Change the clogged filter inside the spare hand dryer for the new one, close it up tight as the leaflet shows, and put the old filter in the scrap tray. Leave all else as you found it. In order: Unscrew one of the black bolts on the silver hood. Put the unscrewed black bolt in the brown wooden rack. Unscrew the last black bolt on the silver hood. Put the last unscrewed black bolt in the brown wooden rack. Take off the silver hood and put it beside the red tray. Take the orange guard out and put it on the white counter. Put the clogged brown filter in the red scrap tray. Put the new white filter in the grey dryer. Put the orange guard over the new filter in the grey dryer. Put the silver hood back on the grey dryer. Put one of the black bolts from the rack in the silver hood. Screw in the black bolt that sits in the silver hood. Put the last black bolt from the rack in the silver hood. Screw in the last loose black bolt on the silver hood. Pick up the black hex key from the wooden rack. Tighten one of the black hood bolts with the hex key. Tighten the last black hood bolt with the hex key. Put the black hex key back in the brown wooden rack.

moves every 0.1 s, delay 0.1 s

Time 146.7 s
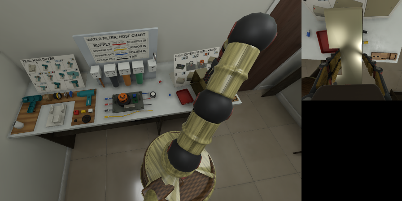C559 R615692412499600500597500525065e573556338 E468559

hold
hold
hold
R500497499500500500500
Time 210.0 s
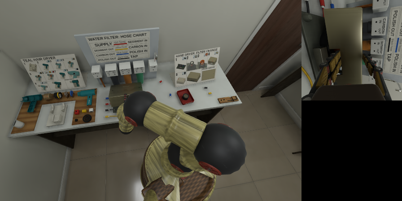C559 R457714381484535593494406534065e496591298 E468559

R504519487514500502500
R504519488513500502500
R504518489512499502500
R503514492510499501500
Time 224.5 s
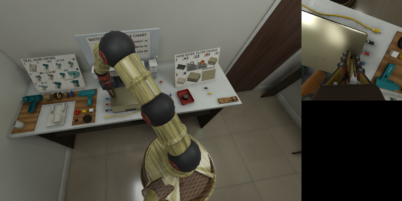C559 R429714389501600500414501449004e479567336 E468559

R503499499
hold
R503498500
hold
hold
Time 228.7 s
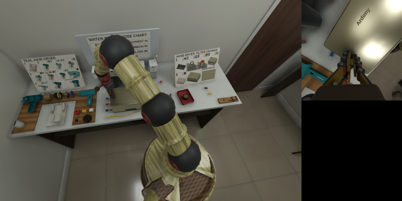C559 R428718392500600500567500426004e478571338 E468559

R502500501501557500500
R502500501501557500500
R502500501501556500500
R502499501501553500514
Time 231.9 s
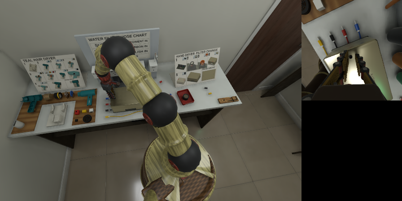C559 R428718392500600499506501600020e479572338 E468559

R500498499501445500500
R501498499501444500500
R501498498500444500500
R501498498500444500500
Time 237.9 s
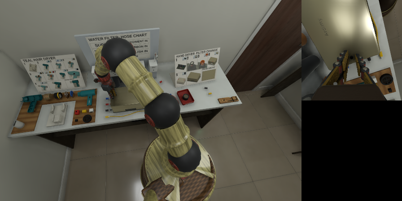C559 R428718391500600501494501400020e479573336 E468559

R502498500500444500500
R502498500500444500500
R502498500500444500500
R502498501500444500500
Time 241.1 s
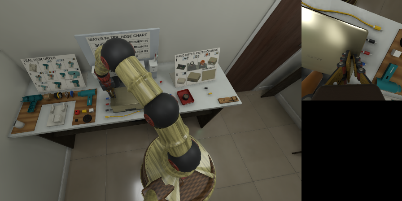C559 R428718391501600500414500449006e479573337 E468559

R502497500500523500500
R502497501501547500500
R502497501501556500500
R503497501500556500500
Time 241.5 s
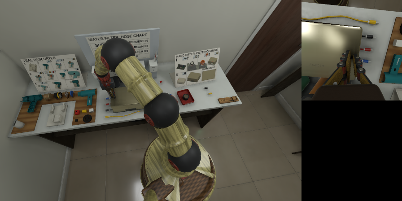C559 R428718391501600500402501480006e479573337 E468559

R503497501500556500500
R503497501501556500500
R503497501501556500500
R503497501500556500500
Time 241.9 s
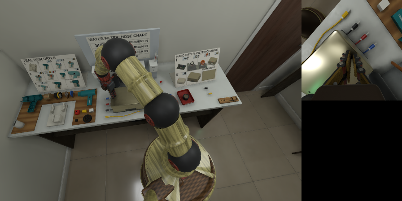C559 R428718392500600499419500559006e479573337 E468559

R503497501500557500500
R503497501500557500500
R503497501500556500500
R503497501500556500500
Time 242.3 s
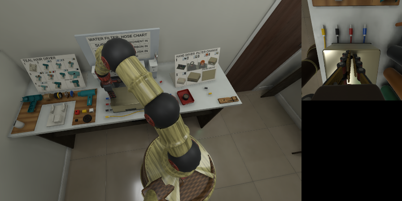C559 R428718392500600499490501599006e480573337 E468559

R503497501500556500500
R503497501500557500500
R503497500500557500500
R503497500500556499500
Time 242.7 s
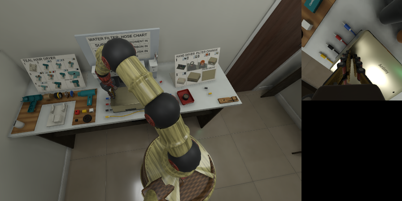C559 R429718392499600500567501574006e480573337 E468559

R503497500500556499500
R503497500501556500500
R503497500501556500500
R502496500500557500500
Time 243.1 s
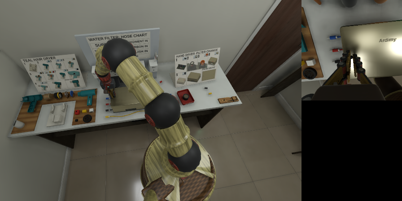C559 R429718391500600500600500500006e480573337 E468559

R502496500500557500500
R502497500500556500500
R502497500500556500500
R502497500500557500500
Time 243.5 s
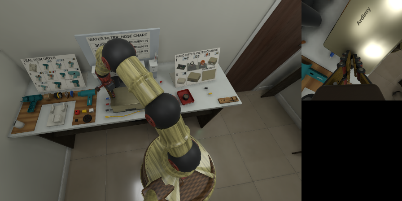C559 R429719391500600500567500426005e480573336 E468559

R502497500500557500500
R502496500500556500500
R502497500500556499500
R502497500500552499514
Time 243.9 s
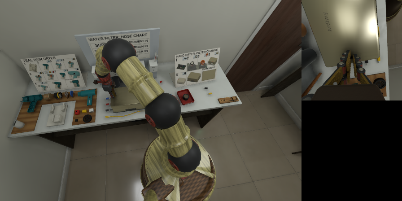C559 R428719391500600500490500400005e480573336 E468559

R503497500500533500500
R503497500501513500500
hold
hold
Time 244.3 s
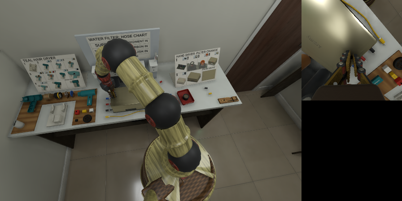C559 R428719391500600500443500418009e480573336 E468559

hold
R500498500500496500500
R501498500500476500500
R502498499500456500500
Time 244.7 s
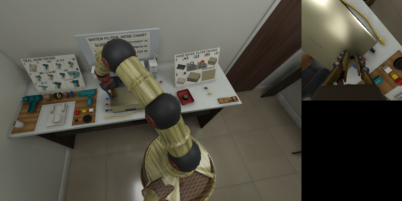C559 R428718391500600501445501417020e479573336 E468559

R503498499500446500500
R503498499500444500500
R502498500500444500500
R502498500500445500500
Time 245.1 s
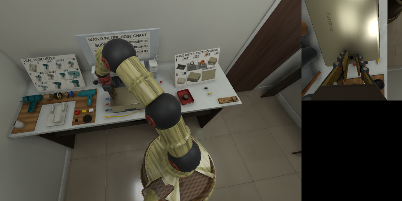C559 R428718391500600501515501401020e480573336 E468559

R502498500500445500500
R502498500500444500500
R501498500500444500500
R502498500500444500500
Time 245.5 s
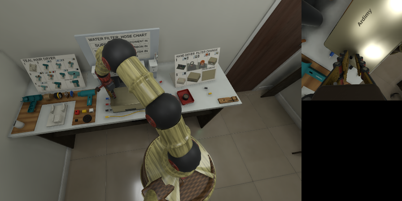C559 R428718391500600501583501445020e480573336 E468559

R502499500500444500500
R502499500500444500500
R502498500500444499500
R502498501500444500500
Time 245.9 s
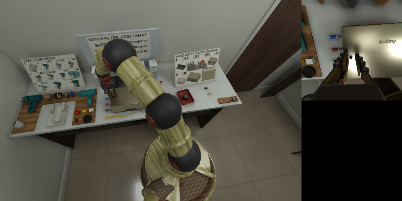C559 R429718391499600500597501525020e480573336 E468559

R501498500500445500500
R501498500500445500500
R500498500500444500500
R500498499500444500500
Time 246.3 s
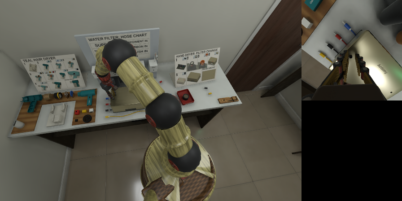C559 R429718392500600500547500588020e480573336 E468559

R500498499500444500500
R501498500500444500500
R501498499500444500500
R501498499500444500500
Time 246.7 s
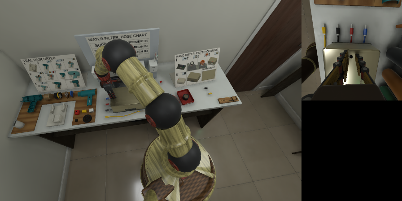C559 R428718392500600499466501594020e480574336 E468559

R501498499500444501500
R501499499500445501500
R501498499500445500500
R501498499500444500480
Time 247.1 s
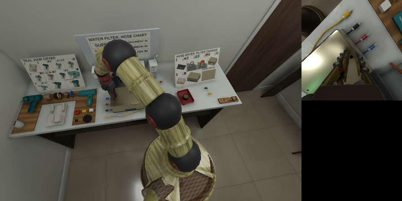C559 R428718392500600499407500538020e480574336 E468559

R502498499500444500500
R502499499500448500500
R502499499500467501500
hold
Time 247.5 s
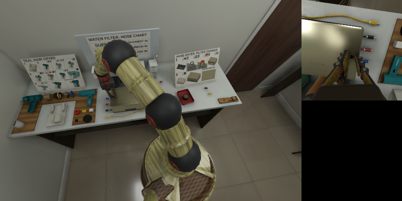C559 R428718392501600500409501458015e479574336 E468559

hold
hold
hold
hold
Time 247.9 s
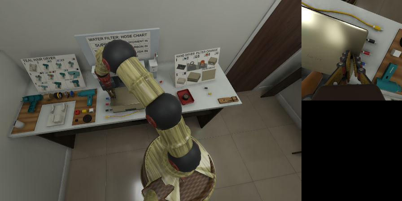C559 R428718391500600500414500449006e480574336 E468559

R503498500500523500500
R503498500500546499500
R503497501500556499500
R503497501500557500500
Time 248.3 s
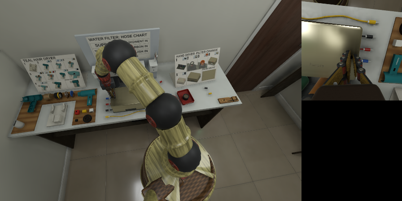C559 R428718392500600500402500480006e480574336 E468559

R503497501500557500500
R503497501500557500500
R503497501500557500500
R503497501500557500500
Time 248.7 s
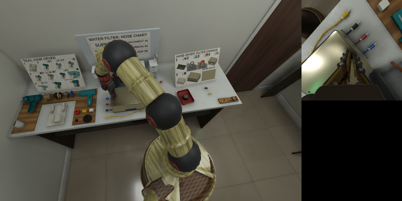C559 R428718392500600499419500559005e480574336 E468559

R503497501500556500500
R503497500500556500500
R504497500500557500500
R504497500500557500500
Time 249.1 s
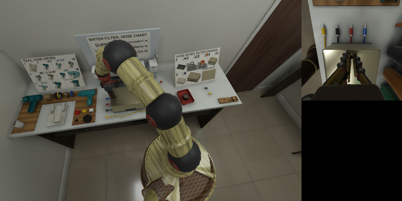C559 R428718392499600500489500599005e480574336 E468559

R503497500500557500500
R503497500500557500500
R503497500500557500500
R503497500500557500500
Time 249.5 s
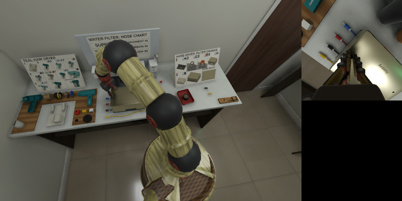C559 R429718392499600500567500575005e480574336 E468559

R503497500500557500500
R503497500500557500500
R503497500500557500500
R502496499500557500500
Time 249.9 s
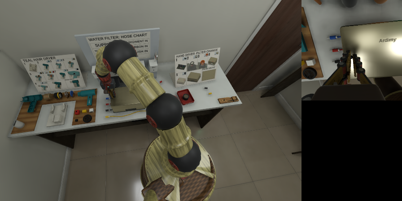C559 R429719391500600500599500511005e481574336 E468559

R502496500501557500500
R502496500501557500500
R502496500500557500500
R502496500500557500500
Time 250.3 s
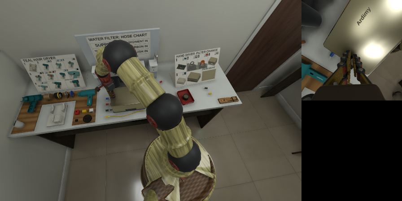C559 R429719391500600501567501426004e481574335 E468559

R502496500500557500500
R502496500500557500500
R502496501500557499500
R501496501500553499514
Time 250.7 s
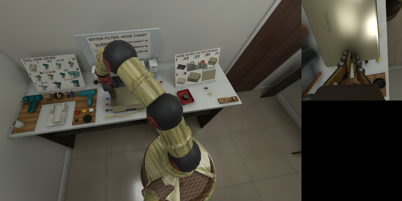C559 R428719391500600500490500400004e481574335 E468559

R502496500501533500500
R502496500501512500500
hold
hold
